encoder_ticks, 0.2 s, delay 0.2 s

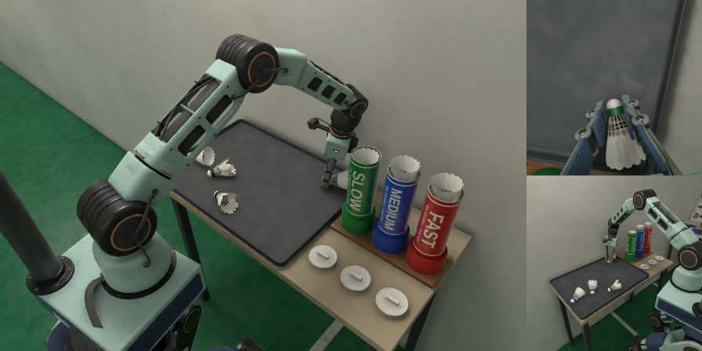R joints 14 56 -4 74 18 53 46, 615 -120 32, 1 19 -98, 96 28 7, 26. Torso joints 280. Camera -214 -517 845, 60 46 -66, 56 -82 -6
2209,2685,2002,2894,2248,2655,2569,26,280

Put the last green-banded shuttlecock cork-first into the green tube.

2208,2680,2001,2895,2248,2659,2570,21,280
